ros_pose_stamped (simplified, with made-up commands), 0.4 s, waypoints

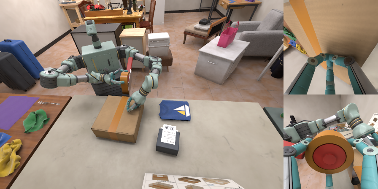R 411 118 1004, 52 85 0, 66 -40 -63, 100, tips 0 -60 147, 48 28 147, -54 24 146. L 611 81 915, -3 -65 -76, 3 76 -65, 0, tips 0 1 144, 4 -6 147, -6 -6 147. Base. Camera 1132 22 1561, -68 20 -71, 34 94 -7
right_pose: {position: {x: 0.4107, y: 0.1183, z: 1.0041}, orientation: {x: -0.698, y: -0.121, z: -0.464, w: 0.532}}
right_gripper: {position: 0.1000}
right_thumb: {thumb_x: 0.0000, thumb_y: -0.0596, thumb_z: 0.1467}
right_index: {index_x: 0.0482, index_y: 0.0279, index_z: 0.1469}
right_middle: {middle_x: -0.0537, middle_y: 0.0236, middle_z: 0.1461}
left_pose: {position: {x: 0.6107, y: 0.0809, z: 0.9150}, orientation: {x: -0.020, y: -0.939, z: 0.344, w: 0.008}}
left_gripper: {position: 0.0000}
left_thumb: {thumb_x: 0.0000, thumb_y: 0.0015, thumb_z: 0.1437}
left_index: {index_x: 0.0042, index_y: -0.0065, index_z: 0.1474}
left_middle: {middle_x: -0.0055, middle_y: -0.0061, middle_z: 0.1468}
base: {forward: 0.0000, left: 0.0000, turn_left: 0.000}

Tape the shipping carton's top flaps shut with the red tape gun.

right_pose: {position: {x: 0.4134, y: 0.1172, z: 0.9986}, orientation: {x: -0.696, y: -0.123, z: -0.466, w: 0.532}}
right_gripper: {position: 0.0849}
right_thumb: {thumb_x: 0.0005, thumb_y: -0.0258, thumb_z: 0.1426}
right_index: {index_x: 0.0234, index_y: -0.0013, index_z: 0.1389}
right_middle: {middle_x: -0.0206, middle_y: 0.0047, middle_z: 0.1402}
left_pose: {position: {x: 0.6106, y: 0.0790, z: 0.9027}, orientation: {x: -0.019, y: -0.941, z: 0.339, w: 0.012}}
left_gripper: {position: 0.0393}
left_thumb: {thumb_x: 0.0000, thumb_y: -0.0200, thumb_z: 0.1281}
left_index: {index_x: -0.0285, index_y: 0.0160, index_z: 0.1156}
left_middle: {middle_x: 0.0265, middle_y: 0.0158, middle_z: 0.1161}
base: {forward: 0.0000, left: -0.0001, turn_left: 0.000}
